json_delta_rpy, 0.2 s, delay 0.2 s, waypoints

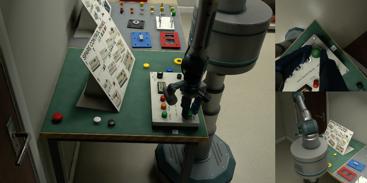R 266 387 68, 0 0 -100, 91 41 0, 28. Base. Camera 584 1236 911, -11 -76 -64, -99 10 4

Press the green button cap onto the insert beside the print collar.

{"arm": {"position": {"x": -0.5, "y": -0.5, "z": -10.2}, "grip": 0.01}, "base": {"forward": 0.0, "left": -0.9, "turn_left": 0.0}}
